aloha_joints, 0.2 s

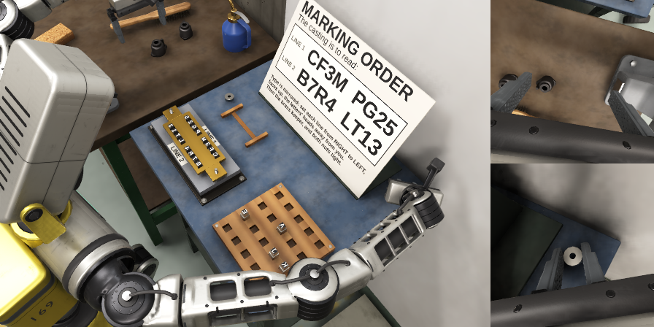R joints 89 46 -101 37 -49 50 -50, 679 -423 -1, 62 31 -72, 45 -89 0, 26. L joints 122 43 -109 66 -70 102 -82, 518 323 164, 0 0 -100, -97 23 0, 110. Torso joints 355. Base. Camera 52 -487 912, 38 37 -85, 67 -74 -2
[2.121, 0.742, -1.895, 1.151, -1.228, 1.786, -1.427, 1.00, 1.560, 0.805, -1.758, 0.652, -0.855, 0.869, -0.868, 0.24, 0.355, 0.000, 0.000, 0.000]

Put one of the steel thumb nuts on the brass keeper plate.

[2.121, 0.742, -1.895, 1.151, -1.229, 1.786, -1.427, 1.00, 1.565, 0.810, -1.760, 0.659, -0.857, 0.870, -0.864, 0.00, 0.355, 0.000, 0.000, 0.000]
